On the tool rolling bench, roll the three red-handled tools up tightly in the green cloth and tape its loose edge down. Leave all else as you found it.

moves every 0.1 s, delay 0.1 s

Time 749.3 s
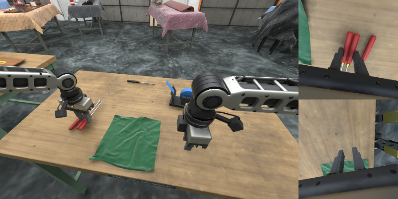C542 R535598302500600500492500400022e606542290 L434614338500600500404500526027e396528285

L510495494500517500500
L513496492500518500500
L516497489500518500500e502495502
L518497488500517500500e503495503
L520498487500517500500e504495503
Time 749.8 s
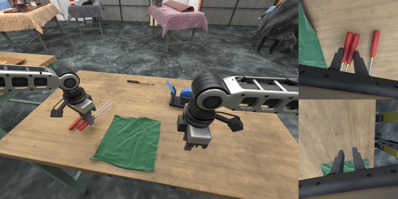C542 R535599302500600500492500400022e606542290 L441613333500600499417500556027e396527286

L520499486500518500500
L520498487500518500500
L520497488500517500500
L519499488500517500500
L518500488500517499500
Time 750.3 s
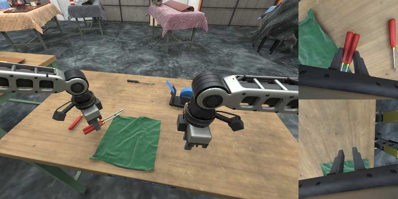C542 R535598302500600500492500400022e606541290 L452611326500600500441500581027e399525289

L517500488500516499500
L517500489500515500500
L518501489500514500500
L519502488500514500500
L519502488500514500500e513498510
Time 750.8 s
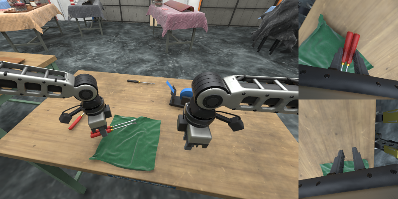C542 R535598302500600500492500400022e606541290 L462611320500600500467500595027e404525292

L518502489500514500500e514498510
L517503490500514500500e513500509
L516504491499514500500
L514504492500514499500
L511504494500514499500
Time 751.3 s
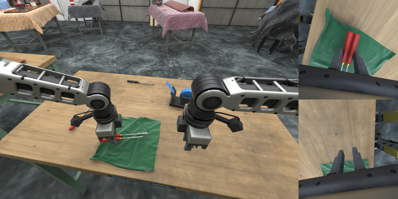C542 R535599302500600500492500400022e606542290 L472614314500600500494500600027e410526297

L508504495500514500500
L506504497500513500500
L503505498500508500500
L500505500
L499505500
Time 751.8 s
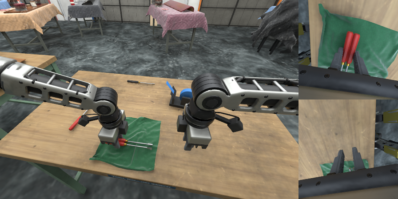C542 R535599302500600500492500400022e606542290 L475616312500600500515500599027e413527299

L500506499
L500507499
L500507500
L500504501
hold
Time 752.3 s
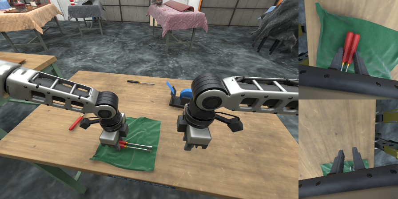C542 R535599302500600500492500400022e606542290 L475620312500600500515500599027e413529299

L500500500
hold
L500500500500500500515
hold
L500500500500500500485
hold
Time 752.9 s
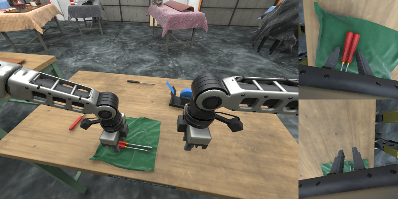C542 R535599302500600500492500400022e606542290 L475620312500600500515500599040e413529299

hold
hold
L500500500500500500503
hold
L500500500500500500505
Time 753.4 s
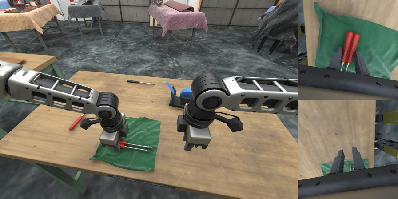C542 R535599302500600500492500400022e606542290 L475620312500600500515500599031e413529299

hold
hold
L501497500
L501492500
L501487500
L500484500e498488498
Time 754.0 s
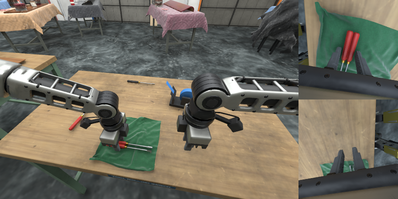C542 R535599302500600500492500400022e606542290 L475618312500600500515500599036e413528299

L500489500
hold
hold
hold
L490497504500492500500
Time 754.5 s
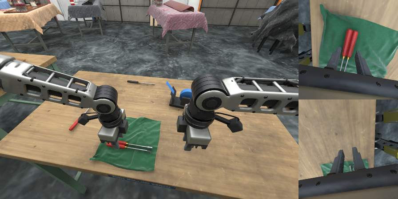C542 R535599302500600500492500400022e606542290 L476614312500600500515500599036e413526299

L480494509500484500500
L476493511500481500500
L476495511500481500500
L477496511500481500500
L477496511500481500503
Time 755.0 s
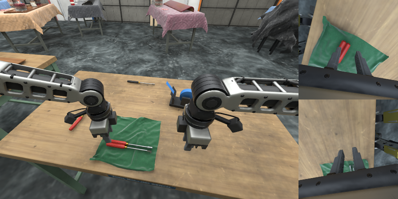C542 R535599302500600500492500400022e606542290 L463611318500600500481500598036e403525292

L477497512500481500500
L477498512500482500496e490497490
L477498512500482501500
L477498512500481501500
L477499512500482500500
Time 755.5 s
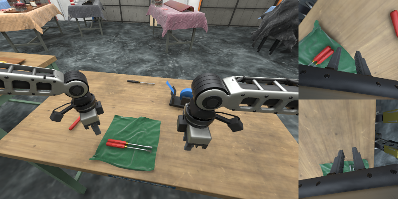C542 R535598302500600500492500400022e606542290 L450609324500600500447500585034e397524286

L476501513500484500500
L474503514500485500500
L473504515500485500503
L473504515500485500500
L473503515500485500494
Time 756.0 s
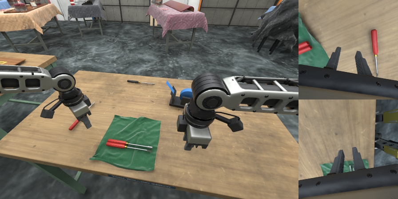C542 R535598302500600500492500400022e606542290 L436611332501600500424501565037e393527282

L475503514500484501500e498500498
L477503513500484501500e500499500
L480504512500485500500
L483504510500485500500
L488504507500485500500
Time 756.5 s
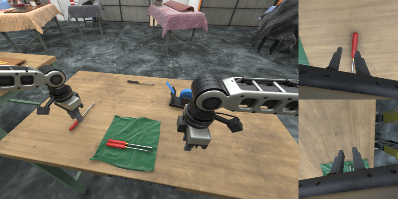C542 R535599302500600500492500400022e606542290 L423613338500600499408501539032e392528281

L493505505500486500503
L497506503501491500500
L499507500501497500495
L500508499
L501509500
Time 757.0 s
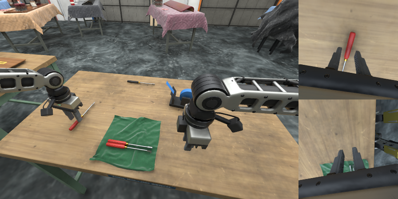C542 R535599302500600500492500400022e606542290 L421617340501600500404501526030e392530282

L501510501
L500510500
L499506499
L500502500
hold
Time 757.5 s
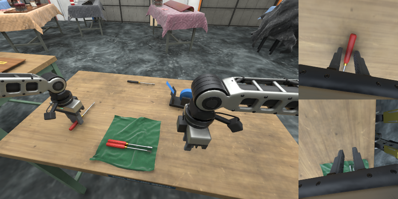C542 R535599302500600500492500400022e606542290 L422621340501600500404500526030e393532283

L500500500
L500500500500500500492
hold
hold
hold
L500500500500500500492
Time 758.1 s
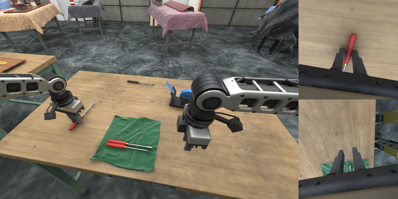C542 R535599302500600500492500400022e606542290 L422621340501600500404500526022e393532283

hold
L500500500500500500493
L500500500500500500493
L500500500500500500493
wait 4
L500493500
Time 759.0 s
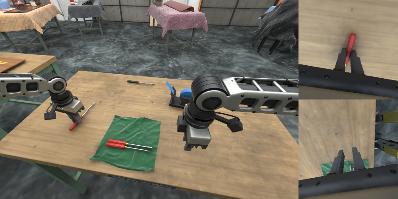C542 R535599302500600500492500400022e606542290 L422621340501600500404500526013e393532283

L500487500
L501485499
L503487499499501500500
L505491497499507500500
L508494496500514500500
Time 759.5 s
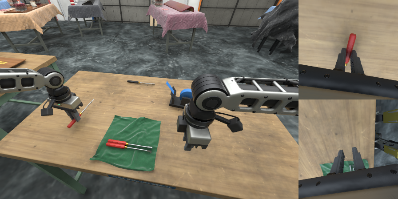C542 R535599302500600500492500400022e606542290 L422614339501600499404501528013e392529281

L512494494500517500500
L517494491500517500500
L521494489500517500500
L524495487500517500500
L527496485500517500500
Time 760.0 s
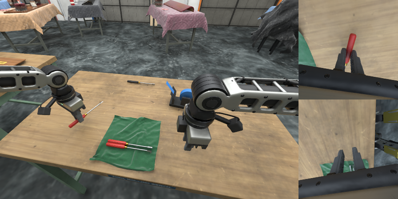C542 R535599302500600500492500400022e606542290 L431611335500600500418500557013e392528281

L528496485500517500500e506494506
L528496485500517500500e507493507
L527497485500517500500
L525498486500517499500
L523499487500516499500
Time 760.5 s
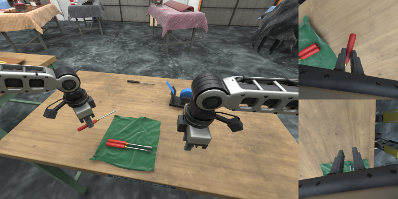C542 R535599302500600500492500400022e606542290 L447609327500600500441500581013e395526285

L522500488500516500500
L522501489500515500500
L522501489500514500500
L522501488499514500500e513497511
L523501488499514500500e513496511
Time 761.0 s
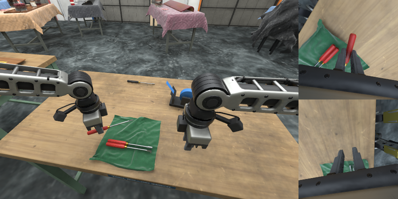C542 R535599302500600500492500400022e606542290 L459609320500600500467500594013e401525290

L523500489500514499500e514498511
L521501490500514499500
L519502490500514500500
L517503492500514500500
L514502493500514500500
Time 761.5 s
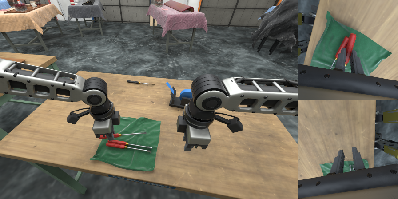C542 R535599302500600500492500400022e606542290 L471610314500600499494501600013e409525296

L510502495500514500500
L506503496500513500500
L503505498500508500500
L501506499
L500508500
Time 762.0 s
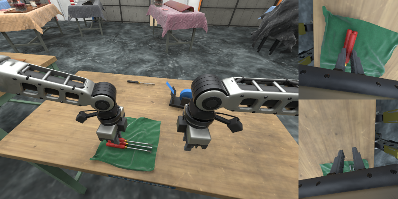C542 R535599302500600500492500400022e606542290 L475612312500600499515501599013e411527298

L499508501
L499505501
L500502500
hold
hold
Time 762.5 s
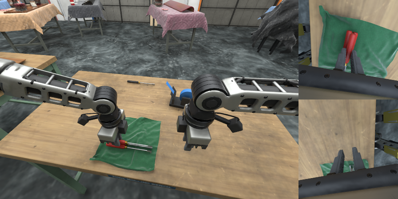C542 R535599302500600500492500400022e606542290 L475615312500600499515501599013e412528298

L500501500
hold
L500502499
L500503499
L499503499
L499502499
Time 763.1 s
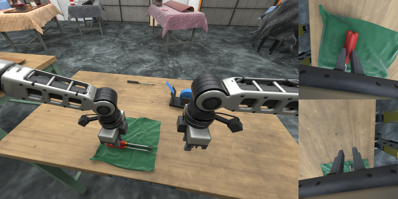C542 R535599302500600500492500400022e606542290 L475616312500600499515501599013e412529298

L500502499
hold
hold
hold
L500500500500501500514
hold
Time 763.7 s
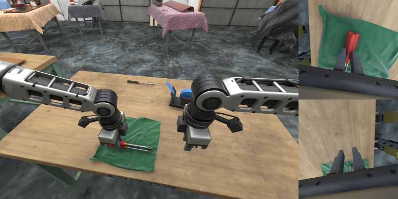C542 R535599302500600500492500400022e606542290 L475617312500600499515501599013e412529299

L500499500500500500504
hold
L500500500
hold
L500500500500500500506
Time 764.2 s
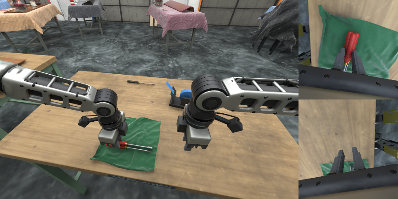C542 R535599302500600500492500400022e606542290 L475617312500600499515501599018e412529299

hold
hold
hold
L500498500
L499494500
L499489499
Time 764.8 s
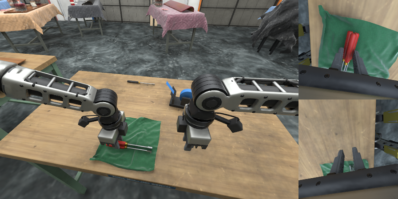C542 R535599302500600500492500400022e606542290 L475616312500600499515501599024e411529298

L499485498e495489496
L499487499e497490497
L499493499
hold
R500501500
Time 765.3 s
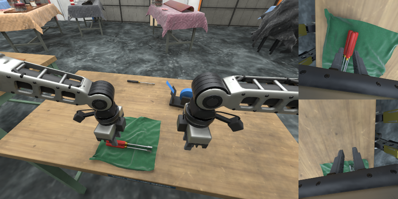C542 R535598302500600500492500400022e606542290 L474610311500600500515500599024e410525297

hold
R492502497500501500503 L498500497
R479506492 L493501491
R471508489500502500500 L490501487
R470509489500502500500 L490501486
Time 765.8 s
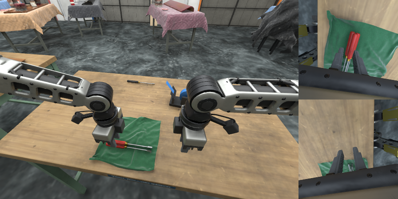C542 R529600300500600500491500400025e599544294 L472610309500600499515501599024e407525295

R473509490500502500500 L491501487500500500495
R474508491500502500500 L492502488
R476509491500502500495 L494503489
R478509491500502500500 L495503490
R480509493500502500500 L495503492
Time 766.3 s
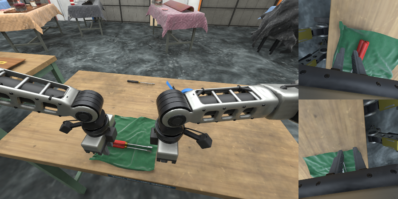C542 R515605294500600500487500401019e585549300 L468611302500600500515500599019e403526292

R481510494500502501500 L496504493
R483511494 L497504494
R484511495 L497504495
R485512496 L497506495
R487512497 L497507495
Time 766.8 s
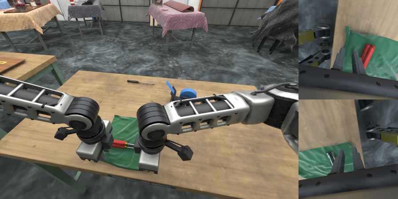C542 R505611291500600500485500401020e575554302 L466613298500600500515500599019e401527291

R489512497 L498507496
R490513497 L499507497
R492510498 L499506498e500500501
hold
R500501500
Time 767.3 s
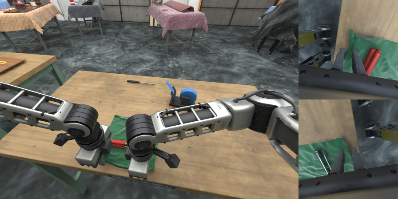C542 R499617290500600500485500401020e571557301 L465617296500600499515501599019e401529291

hold
hold
R500503500 L500503500
R501506499 L500506501e497508499
R501507500 L500507501e496512498
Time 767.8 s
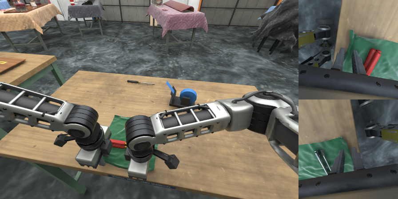C542 R500618290500600500485500401020e571558301 L465618297500600500515500599019e401530291

R500506501 L500506500e498510499
R500504500 L500504500
R500503500 L500503501
L500502500
hold
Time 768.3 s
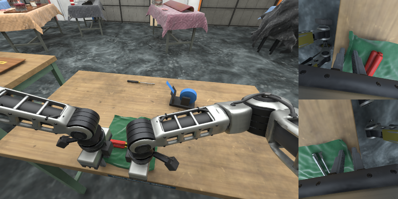C542 R500620290499600500485500401020e571558301 L465620297500600500515500599019e401533291

hold
R500501500500500500497 L500501500500500500496
hold
R500501500500500500496 L500501500500500500495
R500501501 L500501500
R500501501500500500497 L500501500500500500497
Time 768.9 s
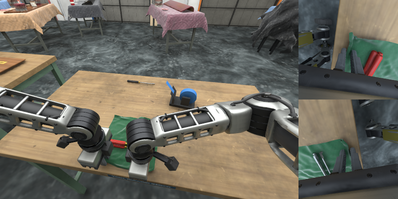C542 R500620290499600500485500401013e571558301 L465620297500600500515500599013e401533291

R500501502 L500501501
R501501502500500500497 L500501501499500500497
hold
R501502502500501499503 L500501502
hold
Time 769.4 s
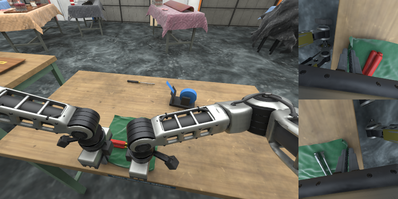C542 R500620291499600500485500401005e571558301 L465620297500600499515500599007e401533291

R500501502500500500497 L500501501500500500497
L500501501
R501501501500500500505
hold
L500501501
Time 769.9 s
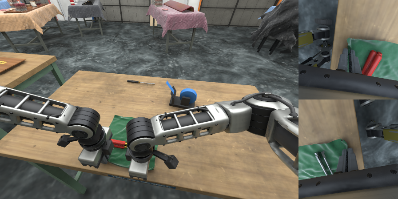C542 R500620291500600500485500401003e571558301 L465620298500600499516501599006e401533291

R500501501500500500495
hold
L500501501
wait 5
R500498501 L500498501
R500495502 L500496501
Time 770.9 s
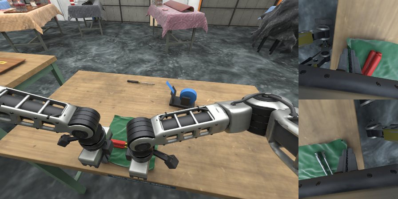C542 R500620291500600500485500401002e571558301 L465620298500600499516501599006e401533291

R500493502 L500494502
R500492502 L501493502
R500492503 L501493503
R501492503 L500493503
R501492504 L500493504
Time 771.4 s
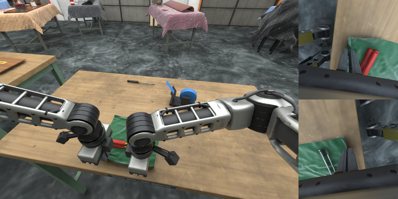C542 R500616292500600500485500401002e571556302 L465617299500600500516500599006e400531290

R501492506 L501493504
R501493507498500500500e502492502 L501493505499500500500
R501493506497500500500 L500493506497500500500
R502493506496500501500 L501494506496500501500
R502493506496500501500 L501494506496500501500
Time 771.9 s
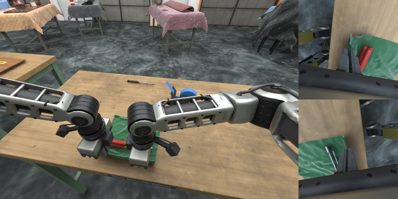C542 R500612295499600497485497401002e573553302 L466613302500600497515503599005e401529291

R501493507496500501500 L501494506496500501500
R501495507496500500500 L501495507496500501500
R501496508495500500500 L501497508495500501500
R501496508494500501500 L501497507494500501500
R501497508493500501500 L502497507493500501500
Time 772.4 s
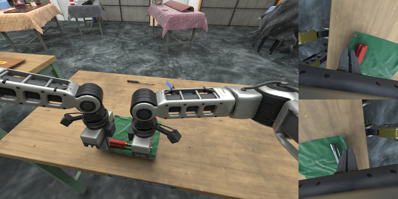C542 R501609299498599488485488402002e574552302 L466610306498599488515512598005e404528293

R502498509492500501500 L502497507493500501500
R502499509492500502500 L501499508492500501500
R501499509493501502500 L500500508492500501500
R501499509492500501500 L501499507492500501500
R501500508491500501500 L501499507491500502500
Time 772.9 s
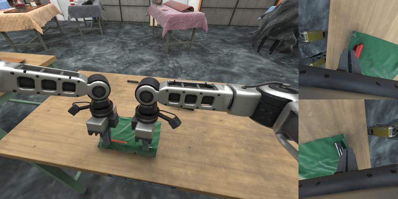C542 R502608304496596474485473405002e574553302 L467609310496596473515527595005e408529296

R501501507491500502500 L501501507491500502500e514502509
R502502507491500502500 L501502506491500502500
R502503507490500502500 L501502506491500502500
R501503507491500502500 L501502506491500501500
R500502504495500501500 L501501504495500501500
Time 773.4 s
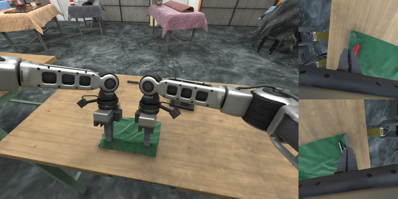C542 R502610308493590456486456411002e571556302 L467611313493590456514544589005e416533301

R500501501
L500500500500500500500
hold
hold
hold
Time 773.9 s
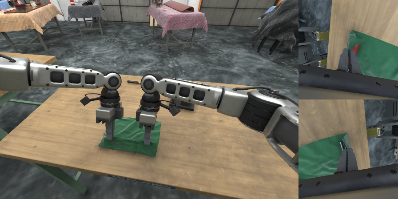C542 R502610309492588454486453413002e571556301 L467611314493588454514547587005e417533301

R501501505496500500500 L500502504496500501500
R502503509492500501500 L501503507492500502500
R501505508491500502500 L502504508491500502500
R501505506491500502500 L502504506492500501500
R501506505493500501500 L501504504493500501500
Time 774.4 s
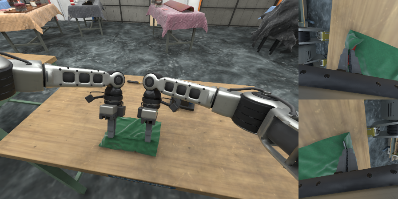C542 R503612312490582443487442419002e566558301 L468612317491582443513558581005e424538304

R501507505494500500500 L501506504494500501500
R500507504495500501500 L501506503495500501500
R500506503495500501500 L501505501495500501500
R500506501 L500504501496500501500
R501506500498500500500 L500505501
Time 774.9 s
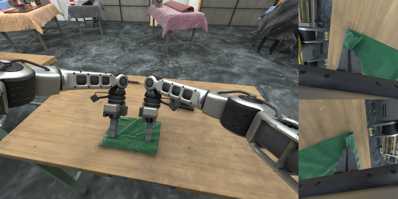C542 R503615314490576435488435425002e560560301 L468615318490575435512566574005e430543306

R501505500 L500504500
R500504500499500500500 L500503499499500500500
R500503500
hold
hold
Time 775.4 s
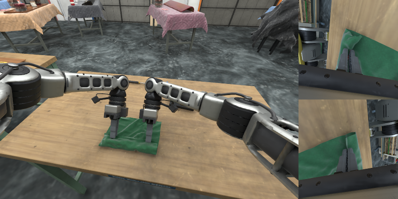C542 R503617314490575434488433426002e559561300 L468616318490574434512567573005e431544306

hold
R500500501500500500514 L500500501500500500515
R500501501500500500506 L499501501500500500504
hold
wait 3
R500500500500500500507 L500500500500500500506
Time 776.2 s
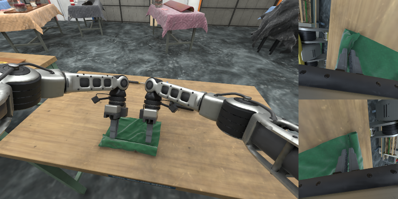C542 R503617315490575434488433426005e559561300 L468617318490574434512567573008e431544306

hold
hold
R500500501
R500499502500500500503 L500499501500500500503
R500498503 L501498503
